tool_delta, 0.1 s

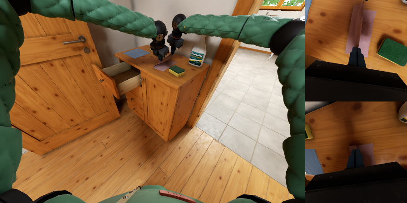R 159 287 852, -2 94 34, 74 24 -63, 2. L 56 284 716, 14 85 50, 75 24 -62, 2. Camera 1220, 0 70 72, 100 0 0

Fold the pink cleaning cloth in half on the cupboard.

R497524517506500501498 L491520519505500503498
